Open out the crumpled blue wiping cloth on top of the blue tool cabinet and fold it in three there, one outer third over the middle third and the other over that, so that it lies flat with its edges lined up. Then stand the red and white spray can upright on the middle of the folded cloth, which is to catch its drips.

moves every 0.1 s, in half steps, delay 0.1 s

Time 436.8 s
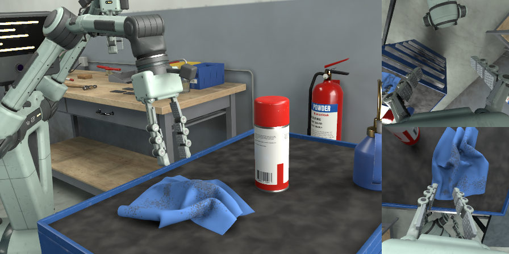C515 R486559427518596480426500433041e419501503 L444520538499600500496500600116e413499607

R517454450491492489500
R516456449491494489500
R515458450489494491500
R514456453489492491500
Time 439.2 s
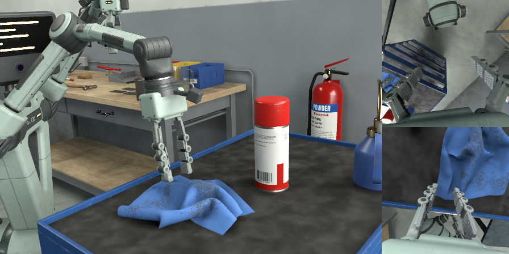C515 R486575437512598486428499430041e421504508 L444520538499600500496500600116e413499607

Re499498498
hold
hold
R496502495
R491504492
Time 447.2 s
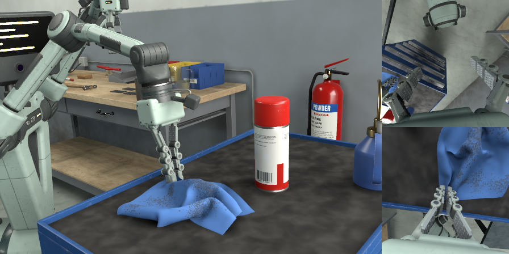C515 R484576436512598487429500430002e421504507 L444520538499600500496500600116e413499607

hold
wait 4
R503496503
R505486509
R509478511
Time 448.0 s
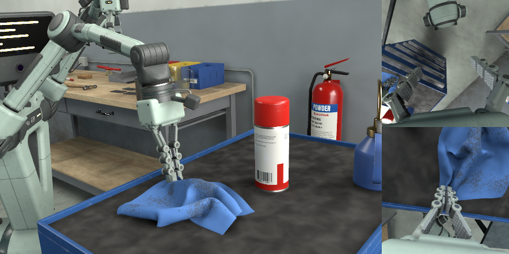C515 R485576437512598487429499430002e420504508 L444520538499600500496500600116e413499607

R511478512
R514488517
R517496522
R520500525
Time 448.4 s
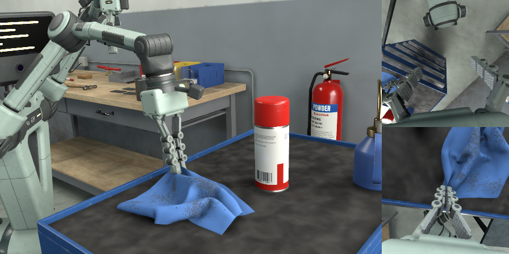C515 R488572440512598487429499430002e421504510 L444520538499600500496500600116e413499607

R521500524
R521500524
R521500524
R521498524
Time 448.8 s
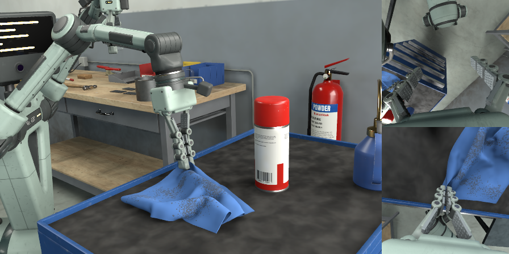C515 R492572446512598486429499430002e422506512 L444520538499600500497500600116e413499607

R520498523
R520498523
R521498524
R521498524
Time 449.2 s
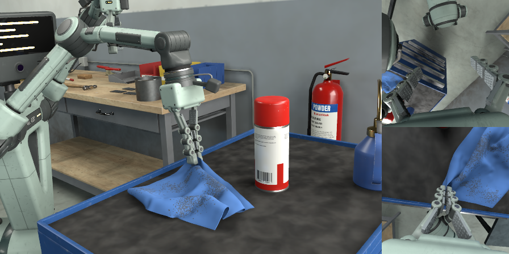C515 R497571451512598486429499430002e423508513 L444520538499600500497500600116e413499607

R521498524
R521500524
R518500521
R511500512
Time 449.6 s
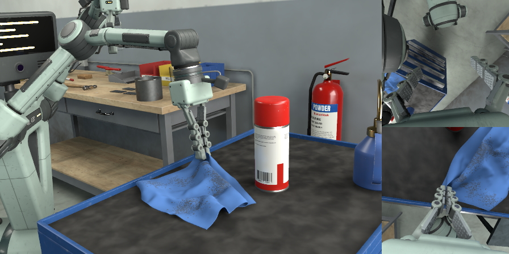C515 R501571456512598486429499430002e425510515 L444520538499600500497500600116e413499607

hold
R500500500
hold
R500502500
R502510499
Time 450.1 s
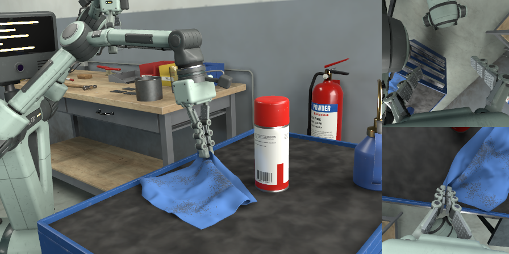C515 R502571457512598487429499430002e425511515 L444520538499600500496500600116e413499607

R503518500
R504524499
R504522499e503502495
R502512499e500498494
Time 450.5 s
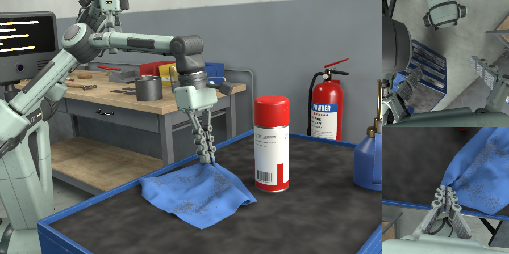C515 R503576457512598487429499430002e426512515 L444520538499600500496500600116e413499607

R500502500
hold
hold
hold
R507502505500500500540
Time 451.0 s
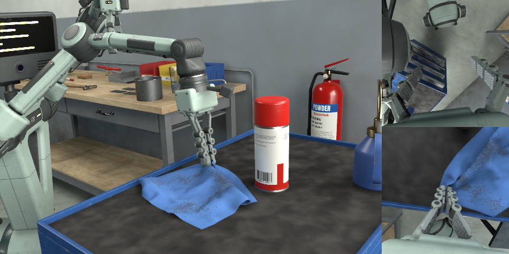C515 R503576457512598487429499430002e426512515 L444520538499600500496500600116e413499607

R512502511
R512500514
R511500512e500498494
R507502508
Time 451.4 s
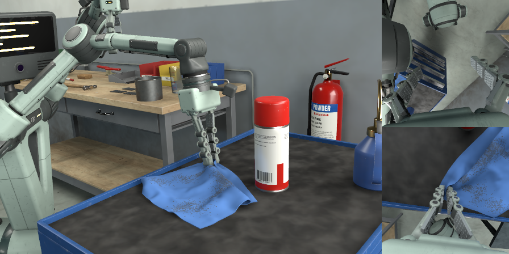C515 R505576459512598486429499430019e426512514 L444520538499600500497500600116e413499607

hold
hold
hold
R500488500
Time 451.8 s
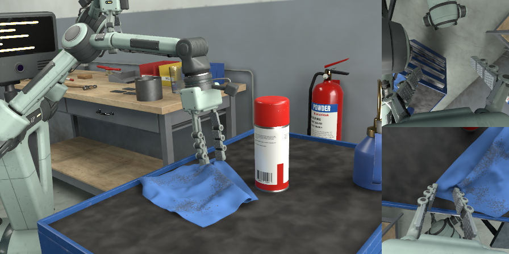C515 R506576460512598487429499430042e426512514 L444520538499600500496500600116e413499607

R499474498
R497464497
R495462494500498500500
R483460478501488502500
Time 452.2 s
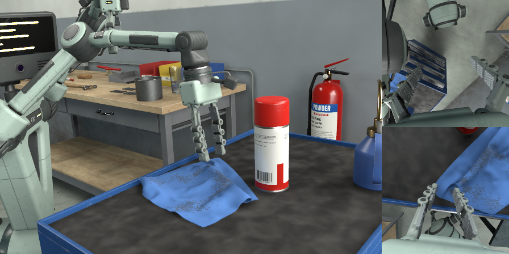C515 R505570460512598487429499430042e425510513 L444520538499600500496500600116e413499607

R472458458503476503500
R465456451504472505500
R466458452504470505500
R471474461501468504500
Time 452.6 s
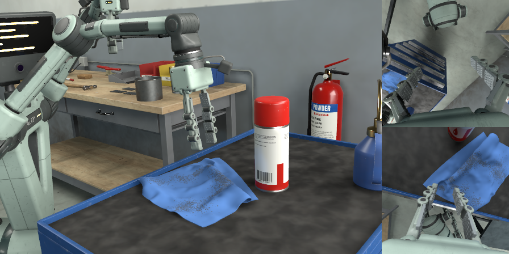C515 R500562452512599490440499420042e423506507 L444520538499600500496500600116e413499607

R477490467500466506500e496490480
R481496472498464504500e498494483
R481498472500464503500e496494480
R478498472501466504500e501500483
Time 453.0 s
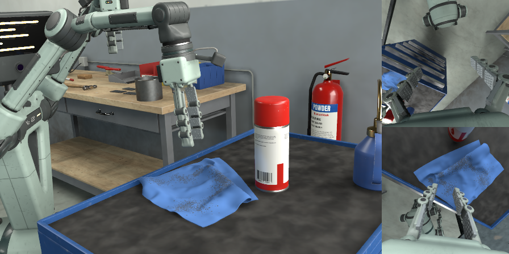C515 R494558444511599494467498406042e420502499 L444521538499600500496500600116e413499607

R479496470500466506500e504500483
R482498470498464504500
R479498470498464504500
R478496472500464506500
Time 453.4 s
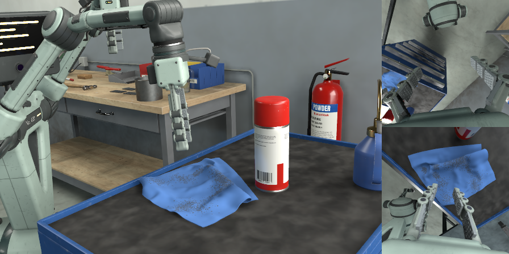C515 R490557437509600496494497400042e420501495 L444520538499600500496500600116e413499607

R479496473501464504500e503502482
R481498472500464503500
R481498472498464504500
R479496470500466506500
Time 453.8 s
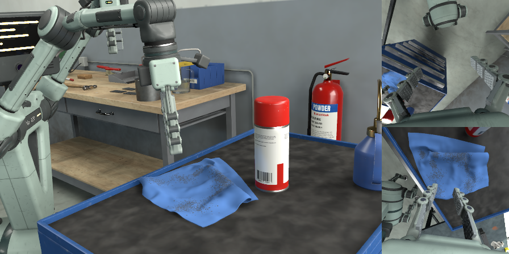C515 R485557432507600499518497402042e420501491 L444520538499600500496500600116e413499607

R479496470500466506500
R479496470498464504500
R479496470498464504500
R481496472501464504500
